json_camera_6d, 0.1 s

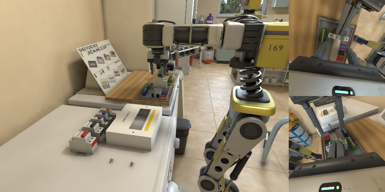R 95 -130 1131, -38 67 -63, -91 -16 38, 3. L 80 -132 1073, 7 79 61, 97 8 -23, 60. Base. Camera 1277, -1 -92 -39
{"right": {"position": [0.095, -0.130, 1.131], "rotation": [-0.154, -0.725, -0.672, -0.910, -0.160, 0.381], "gripper": 0.003}, "left": {"position": [0.080, -0.132, 1.073], "rotation": [0.230, -0.604, 0.763, 0.970, 0.084, -0.226], "gripper": 0.060}, "base": [0.000, 0.000, 0.000]}

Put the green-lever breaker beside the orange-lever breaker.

{"right": {"position": [0.096, -0.126, 1.133], "rotation": [-0.161, -0.718, -0.677, -0.910, -0.157, 0.383], "gripper": 0.006}, "left": {"position": [0.086, -0.129, 1.093], "rotation": [0.231, -0.607, 0.761, 0.970, 0.086, -0.226], "gripper": 0.060}, "base": [0.000, 0.000, 0.000]}
